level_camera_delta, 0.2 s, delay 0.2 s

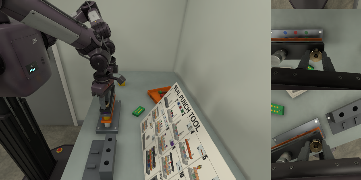R -124 387 490, 0 100 0, -29 0 -96, 31. L -129 386 674, 0 100 0, 6 0 100, 31. Base. Camera 1401, 2 53 85, 100 -3 0

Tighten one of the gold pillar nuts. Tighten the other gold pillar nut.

R500501500500546500469 L498500500501545499469 B500500500
